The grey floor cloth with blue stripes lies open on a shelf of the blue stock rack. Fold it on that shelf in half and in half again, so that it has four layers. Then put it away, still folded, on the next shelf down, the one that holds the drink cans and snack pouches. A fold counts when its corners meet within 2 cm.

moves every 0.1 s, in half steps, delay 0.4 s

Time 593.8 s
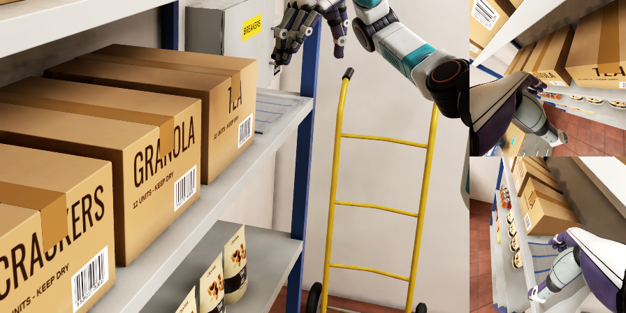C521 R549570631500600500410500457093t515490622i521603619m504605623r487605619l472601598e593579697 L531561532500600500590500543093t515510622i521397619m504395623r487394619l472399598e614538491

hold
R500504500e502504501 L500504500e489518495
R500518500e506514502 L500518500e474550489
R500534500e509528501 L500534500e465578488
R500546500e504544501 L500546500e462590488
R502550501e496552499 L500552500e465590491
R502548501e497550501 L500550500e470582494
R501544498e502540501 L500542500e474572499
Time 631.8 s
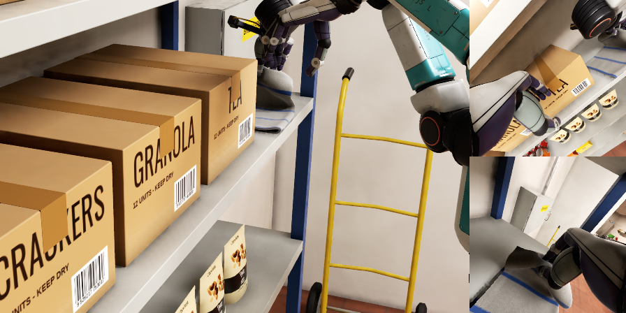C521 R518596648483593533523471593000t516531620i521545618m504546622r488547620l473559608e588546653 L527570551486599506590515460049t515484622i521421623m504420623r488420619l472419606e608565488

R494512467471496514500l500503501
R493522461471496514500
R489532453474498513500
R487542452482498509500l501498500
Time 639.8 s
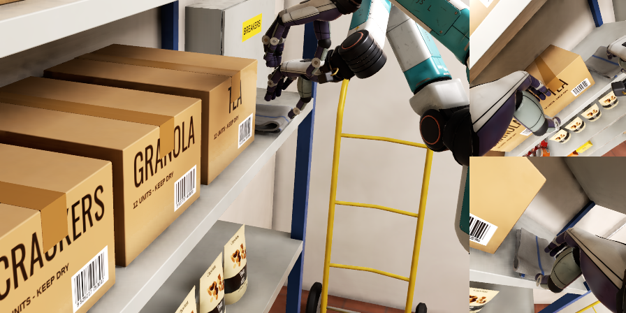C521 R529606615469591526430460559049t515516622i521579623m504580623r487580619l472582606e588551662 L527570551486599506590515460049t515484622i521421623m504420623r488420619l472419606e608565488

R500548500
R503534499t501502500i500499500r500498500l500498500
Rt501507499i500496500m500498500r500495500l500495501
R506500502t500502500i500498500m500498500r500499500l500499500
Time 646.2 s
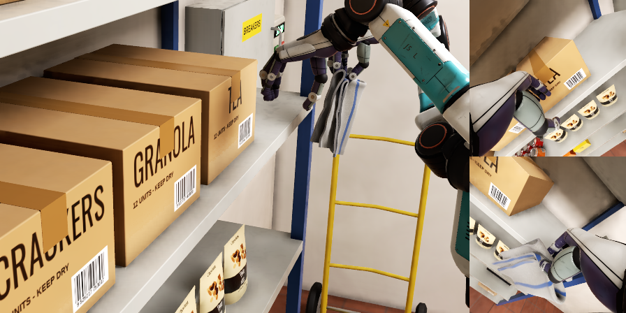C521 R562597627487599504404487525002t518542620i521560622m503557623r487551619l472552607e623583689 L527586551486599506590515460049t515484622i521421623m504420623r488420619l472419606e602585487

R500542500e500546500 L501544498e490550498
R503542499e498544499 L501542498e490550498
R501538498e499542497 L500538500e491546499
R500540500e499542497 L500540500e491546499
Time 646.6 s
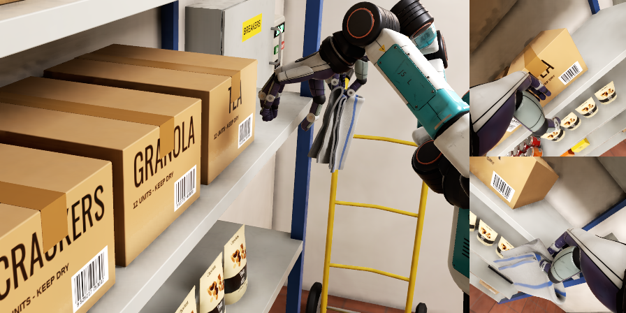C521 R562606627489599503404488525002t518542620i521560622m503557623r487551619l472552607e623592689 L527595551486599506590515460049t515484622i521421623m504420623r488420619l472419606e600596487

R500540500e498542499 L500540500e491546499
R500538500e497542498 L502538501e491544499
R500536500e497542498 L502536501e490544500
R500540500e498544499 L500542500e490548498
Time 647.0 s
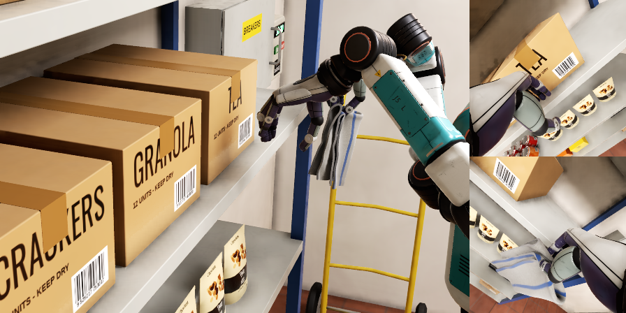C521 R562615627488599503404488525002t518542620i521560622m503557623r487551619l472552607e623602688 L527604551486599506590515460049t515484622i521421623m504420623r488420619l472419606e598607486

R500540500e498544499 L500542500501500498500e490548498
R500540500e497544498 L500540500e490546498
R500538500e498542496 L500538500e490544498
R502538501e498542496 L500538500e490544498
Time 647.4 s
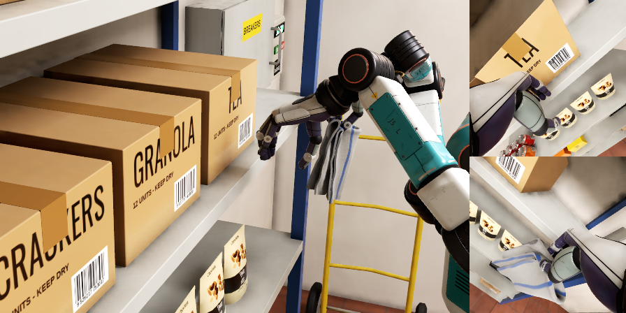C521 R562624627488599503404488525002t518542620i521560622m503557623r487551619l472552607e623612688 L527613551486599506590515460049t515484622i521421623m504420623r488420619l472419606e596617486

R503538499501500498500e497542498 L500538500e490544498
R501538498e495542497 L501538498e490544498
R500540500e497546498 L501542498e488546496
R500540500e497548498 L500542500e488546496
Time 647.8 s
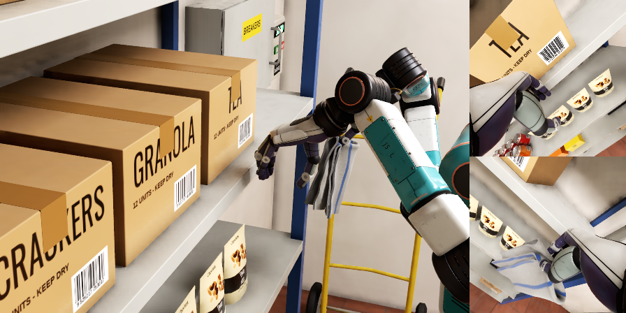C521 R562633627488599503404488525002t518542620i521560622m503557623r487551619l472552607e623622688 L527622551487599506590515460049t515484622i521421623m504420623r488420619l472419606e593627485

R500542500e497548498 L502542501e487546498
R500542500e497548498 L502542501e487548498
R500542500e497550498 L500542500e485548497
R500542500e497550498 L500542500e485548497
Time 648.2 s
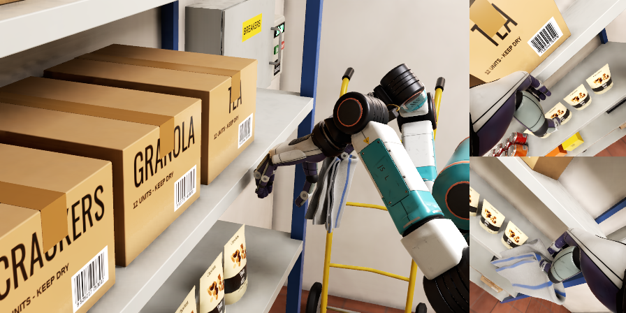C521 R562642627489599504404488525002t518542620i521560622m503557623r487551619l472552607e622631687 L527632551487599506590515460049t515484622i521421623m504420623r488420619l472419606e591637484

R502540501e497550498 L500542500e485546497
R503540499e495548497 L501540498e487546498
R501542498e495550497 L501542498e485546497
R500542500e495550497 L502542501e484548499
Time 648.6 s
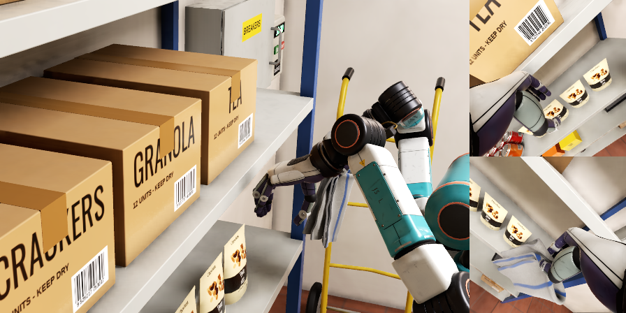C521 R562651626488599504404488525002t518542620i521560622m503557623r487551619l472552607e621642687 L526641551487599506590515460049t515484622i521421623m504420623r488420619l472419606e588648483

R500540500e495550497 L502540501e484546499
R502542501e497552498 L502544501e482548497
R502542501e497552498 L502544501e482548497
R502542501e495550497 L502540501e484546499
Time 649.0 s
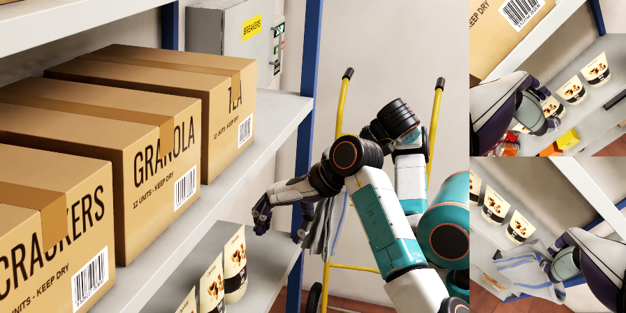C521 R562661626489599504404488525002t518542620i521560622m503557623r487551619l472552607e620653686 L526650551487599506590515460049t515484622i521421623m504420623r488420619l472419606e585658482

R502540501e497550498 L502538501e483544500
R503536499e498548496 L502536501e483544500
R503530499e497546493 L503530499e483540503
R502524501e500540493 L503524499e485534504
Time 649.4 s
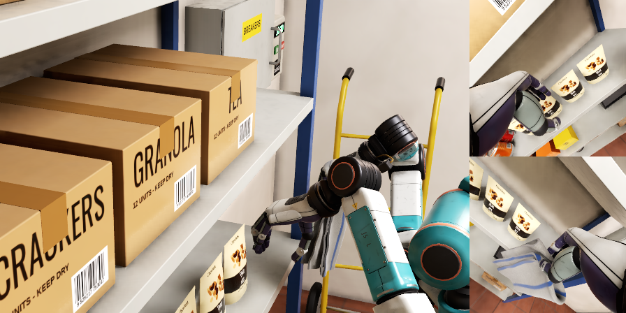C521 R562670627489599504404488525002t518542620i521560622m503557623r487551619l472552607e619665686 L527660551487599506590515460049t515484622i521421623m504420623r488420619l472419606e581669482

R502518501500500500500e502528497 L502516501499500502500e488524504
R504512501e503518499 L503510502e492516504
Re504508501 Le494510501
R500502500500500500500
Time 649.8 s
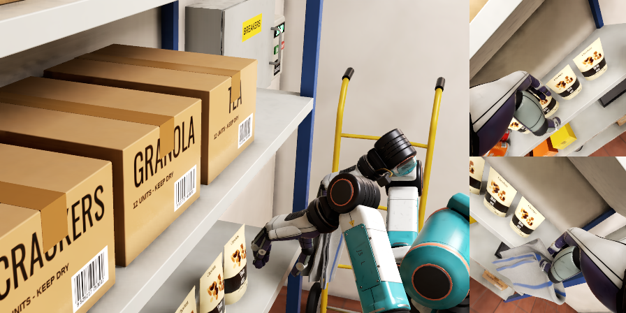C521 R562678627489599504404488525002t518542620i521560622m503557623r487551619l472552607e618675684 L527667551487599506590515460049t515484622i521421623m504420623r488420619l472419606e578679482

R500500500
L502500501
hold
hold
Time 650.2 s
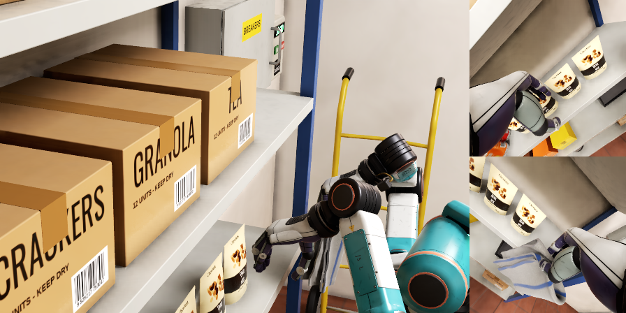C521 R563680627488599504404488525002t518542620i521560622m503557623r487551619l472552607e619680684 L527669551486599506590515460049t515484622i521421623m504420623r488420619l472419606e576682483

hold
R486492478500504500500
R471484458499510502500
R461478451499520502500e498422450
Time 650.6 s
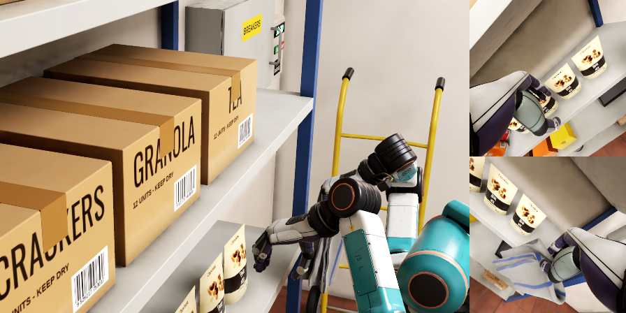C521 R563680627488599504404488525002t518542620i521560622m503557623r487551619l472552607e619680684 L527669551486599506590515460049t515484622i521421623m504420623r488420619l472419606e576682483

R460474467501528503500e483428451
R480478508505528511500e494468477
R503486546510524521500e521512505
R516490565513522526500e535532517 L503498502
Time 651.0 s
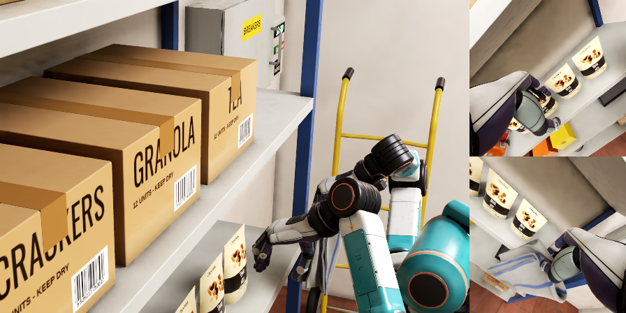C521 R558678621488599504406487531002t517542620i521560622m503557623r487551619l472552607e620673680 L527669551486599506590515460049t515484622i521421623m504420623r488420619l472419606e576682483

R510494563516522526500i498472488e530534516
R491500555516524523500
R471502548517524521500
R450504548518526520500
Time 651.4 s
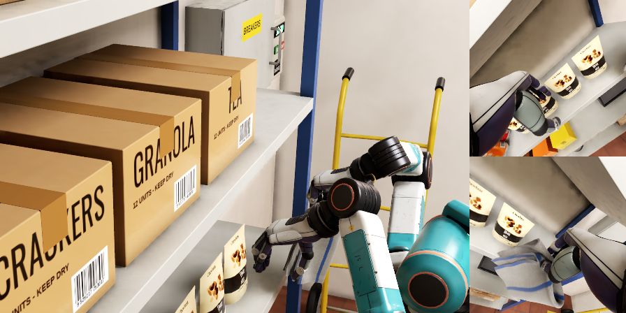C521 R555674625479597512416476548002t517542620i522561622m503558623r487551619l472552607e620666674 L528669552486599506590515460049t515484622i521421623m504420623r488420619l472419606e576682483

R430506551518524520500
R418508552518518520500
R412508553517510517500
R411508555517504517500
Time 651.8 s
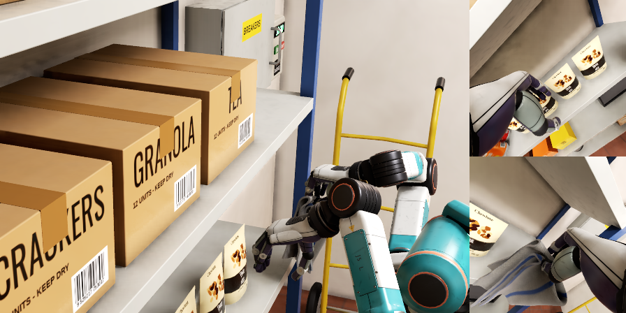C521 R551673638466590528431456558002t516542619i522561622m502558624r487551619l472552607e624670677 L528669551486599506590515460049t515484622i521421623m504420623r488420619l472419606e576682483

R411508555517500517500
R409510554516496516500
R408508553516496516500
R408508553514494515500
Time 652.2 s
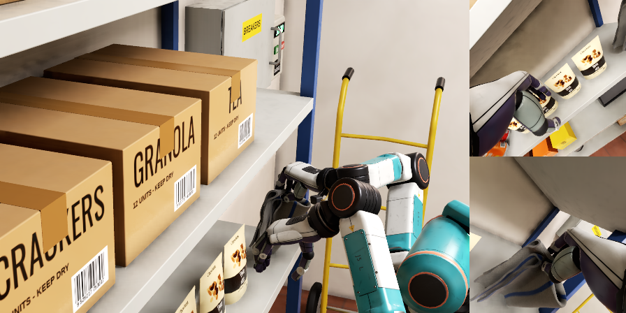C521 R532674650459580543445441558002t516543619i522561622m502559624r487551619l472552607e617669677 L527669551486599506590515460049t515484622i521421623m504420623r488420619l472419606e576682483

R407508550513492514500e465522515
R408506548513488514500e466522513
R409506544511486512500e465526515
R422506539506486509500
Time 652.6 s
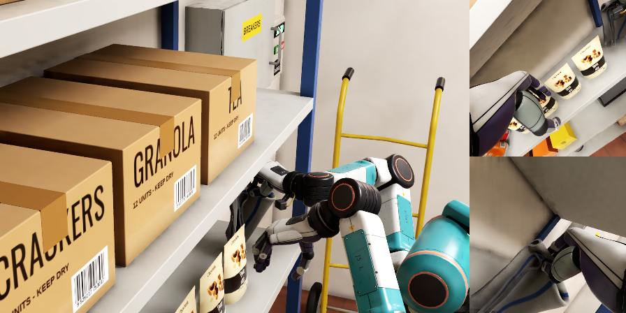C521 R512676662450570551451429550002t516543619i522561623m502559624r487551619l472552607e608674682 L527669551486599506590515460049t515484622i521421623m504420623r488420619l472419606e576682483

R440510527504488505500
R475524512502492501500
R507540500498498496500
R535542492493500493500t505533478
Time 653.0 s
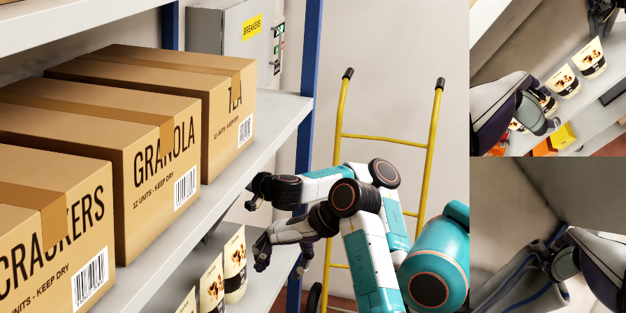C521 R492677672440562551453421540002t516543619i522561623m502559624r487551619l472552607e600679685 L527669551486599506590515460049t515484622i521421623m504420623r488420619l472419606e576682482

R550538488490502490500
R560534483489504488500
R566534482489504485500e548490494
R566532482485502483500
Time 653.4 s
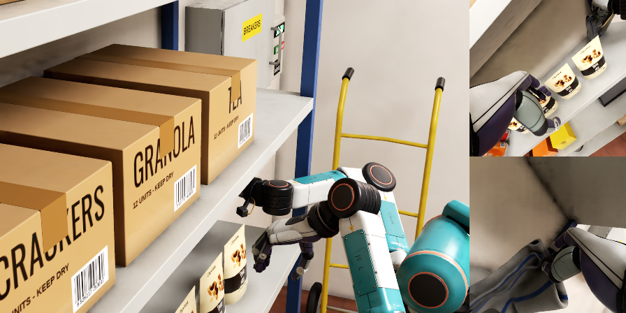C521 R488684674439563549451422539002t516543619i522561623m502559624r487551619l472552607e599682687 L527669551486599506590515460049t515484622i521421623m504420623r488420619l472419606e576682483

R565532484483502479500e538512502
R558534487482504477500e522530510
R552536488482504477500e520524506
R548536487483502479500e518520505
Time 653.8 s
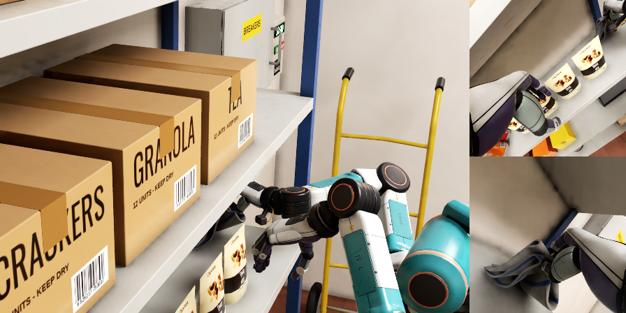C521 R502692671447572544445431546002t516543619i521561623m502559624r487551619l472552607e608682687 L527669551486599506590515460049t515484622i521421623m504420623r488420619l472419606e576682483

R544534489482502480500e506530512
R538532490484502481500e505528511
R535530492484502481500e510514502
R532526493485502483500e514506500 L501500498
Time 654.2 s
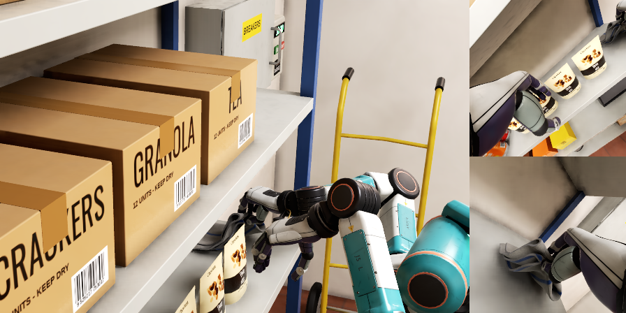C521 R515701667460585534436447556002t516542619i521561622m502558624r487551619l472552607e615686687 L527669551486599506590515460049t515484622i521421623m504420623r488420619l472419606e576683483

R531522494487502484500
R525520495489502485500
R521518495489500488500
R519516496490500490500
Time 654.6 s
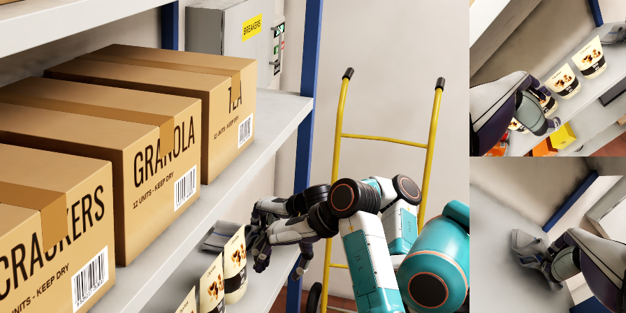C521 R523708665472593524431463562002t516542620i521560622m502558624r487551619l472552607e617691689 L527669551486599506590515460049t515484622i521421623m504420623r488420619l472419606e576683482

R517514497490502490500
R511508498
R504502498499500497500
hold
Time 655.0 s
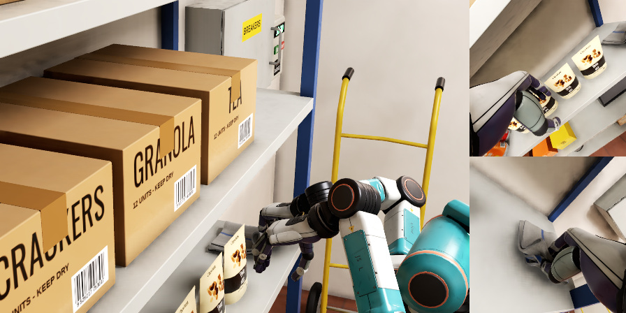C521 R529713663482597516428476565002t516542620i521560622m503558623r487551619l472552607e620692689 L527669551486599506590515460049t515484622i521421623m504420623r488420619l472419606e576683482

R500500500
hold
hold
Rt505531481i498475490m502486494l500501500
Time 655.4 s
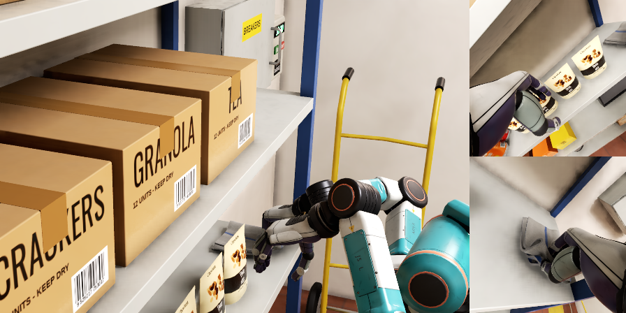C521 R531714663485598513427481566002t516542620i521560622m503558623r487551619l472552607e621692689 L527669551486599506590515460049t515484622i521421623m504420623r488420619l472419606e576682482

R503498499t502518492i499485495m502492496r500503500l500503501
R503496499t499499501i499497500m502501499r500510501l500506501
R501496498t498496502m501500499r501506500l500506501
R501496498t498494502i499500500m501501499r501507500l500506501
R503496499t499494501m500501499l500504500
R503496499t499495500i500502500m500502499r500504500l500505500
R503494499t499496499i500503500m500503499r500503500l500504500
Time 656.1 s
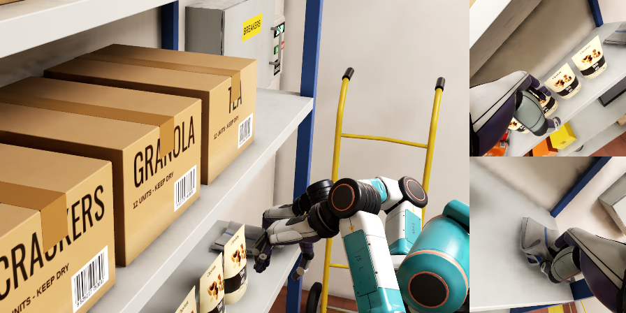C521 R531714663486598513427481566007t516539621i522561623m504560624r487557620l472557607e621692689 L527669551486599506590515460049t515484622i521421623m504420623r488420619l472419606e576682482

Rt500497499m500503500
R501496498t500500499i500503500r500502500l500503500
R501494498t501498500i500503501m500503501r500504500l500504500
R501494498i500504500m500503500l500502500
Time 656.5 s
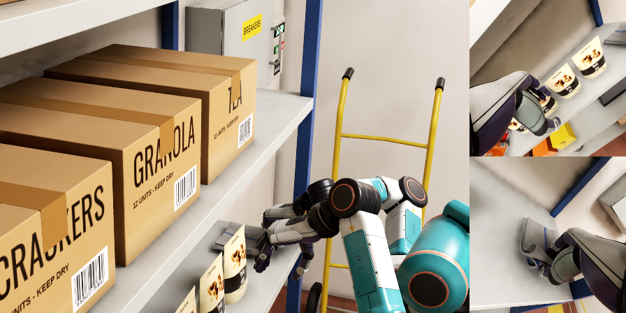C521 R532713662486598513427481566015t515531623i521562623m504562622r488562620l473563608e621692689 L527669551486599506590515460049t515484622i521421623m504420623r488420619l472419606e576682482

R503496499t500496500i500504500m500505500r500505500l500504500
R503496499t500497500i500504500l500505500
R507486493i500502499
R515472486
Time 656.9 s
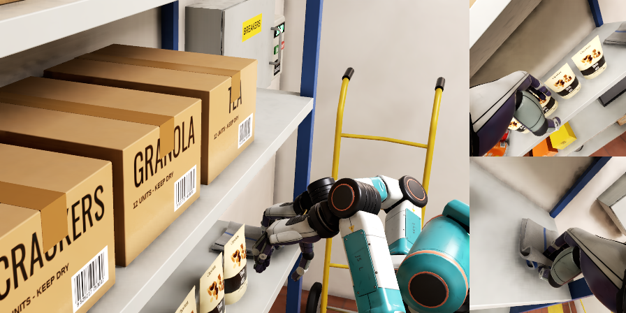C521 R532712662486598513427481566021t515529622i521566623m504565623r488566620l473567608e621692688 L527669551486599506590515460049t515484622i521421623m504420623r488420619l472419606e576682482

R521464480t500498500i500501499m500502500r500502500l500502500
R526462479i500502500l500502500
R529460479498500499500t500496500i500504500m500503500r500504500l500503500
R532458476497500498500t500497500m500503500l500501500
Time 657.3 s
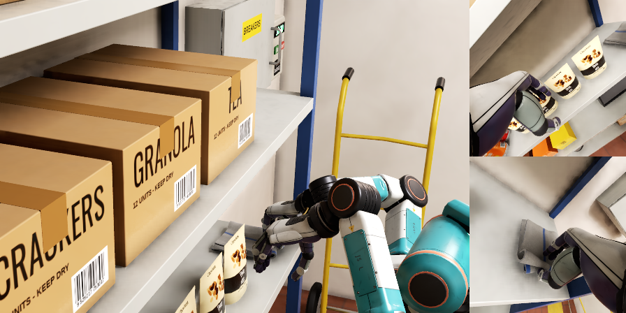C521 R533710661485598513427481566028t515526622i521569623m504569623r488569620l473572608e621691688 L527669551486599506590515460049t515484622i521421623m504420623r488420619l472419606e576682482

R537458475496500495500t500496500i500504500m500504500r500504500l500503500
R541458472495500494500t500494500i500506500m500506500r500506500l500506499
R541462472495500494500t500491500i500508500m500508500r500508500l500509498
R538468477495500494500t500492500i500507500m500507500r500507500
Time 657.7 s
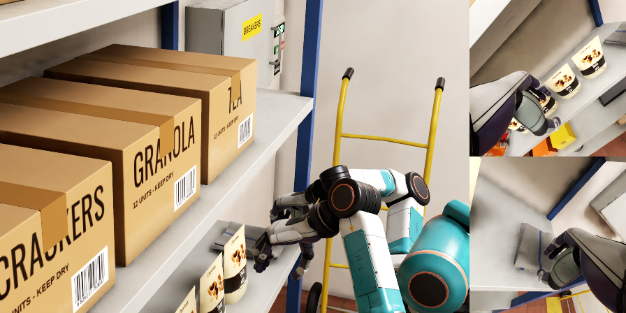C521 R539702656486598512427481566034t515524622i521572623m504572623r488573620l473574608e622688687 L527669551486599506590515460049t515484622i521421623m504420623r488420619l472419606e576682482

R525480485496500495500
R511492495
hold
hold
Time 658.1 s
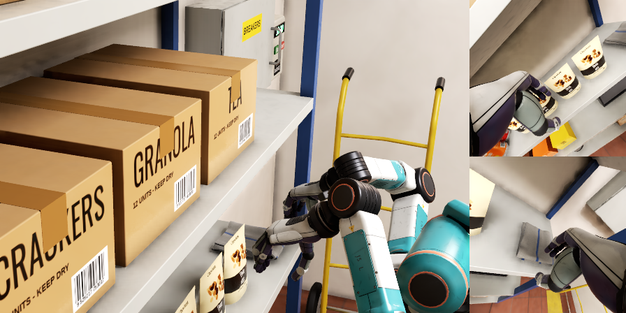C521 R547693650490599509427486567049t515516622i521580623m504580623r488580620l473582606e624682684 L527669551486599506590515460049t515484622i521421623m504420623r488420619l472419606e576682482

hold
hold
hold
hold
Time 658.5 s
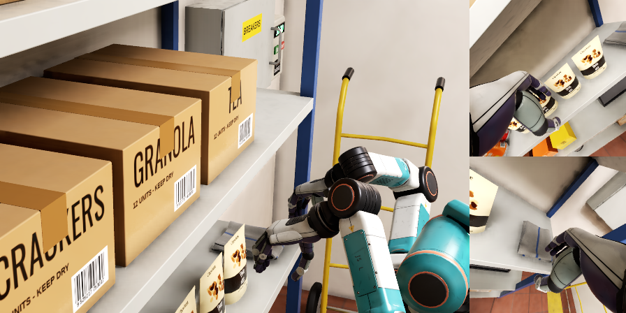C521 R550691649491599508427488567055t515513622i521582623m504582623r488583620l473584606e626680682 L527669551486599506590515460049t515484622i521421623m504420623r488420619l472419606e576682482

hold
hold
hold
hold
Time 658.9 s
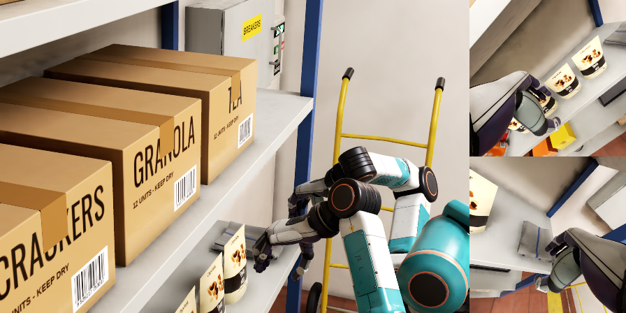C521 R550691649491599508427488567055t515513622i521582623m504582623r488583620l473584606e626680682 L527669551486599506590515460049t515484622i521421623m504420623r488420619l472419606e576682482

hold
hold
hold
hold
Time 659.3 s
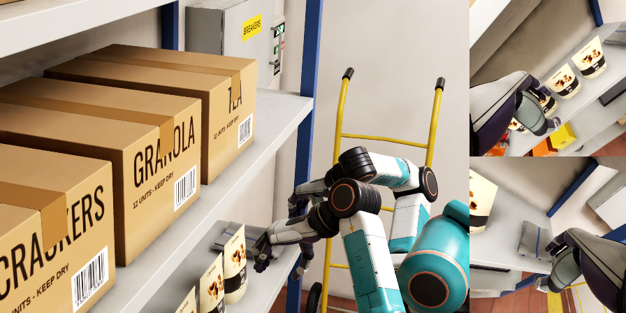C521 R550691649491599508427488567055t515513622i521582623m504582623r488583620l473584606e626680682 L527669551486599506590515460049t515484622i521421623m504420623r488420619l472419606e576682482

done
